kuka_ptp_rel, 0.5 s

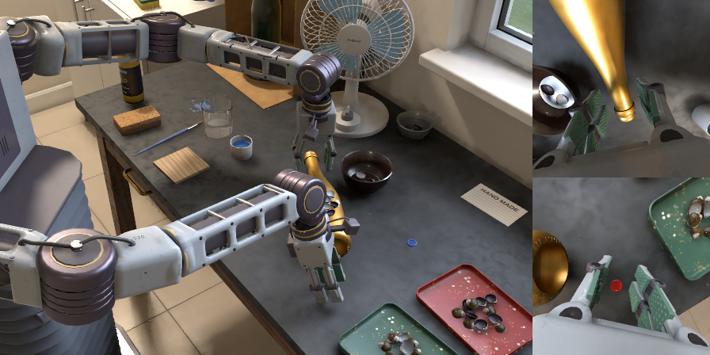R joints 84 7 -95 58 -106 72 -125, 737 25 28, 29 0 -96, 0 -100 0, 40. L joints 70 49 -67 75 75 -94 -51, 666 372 54, -1 0 -100, -97 -26 1, 56. Torso joints 230. Camera 751 -823 984, -12 76 -64, 99 16 0

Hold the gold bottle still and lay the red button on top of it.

R: PTP_REL {A1 -0.20, A2 -0.15, A3 -0.12, A4 -0.23, A5 -0.08, A6 -0.22, A7 0.00}
L: PTP_REL {A1 -0.22, A2 -0.05, A3 -0.03, A4 -0.22, A5 -0.11, A6 0.27, A7 -0.16}
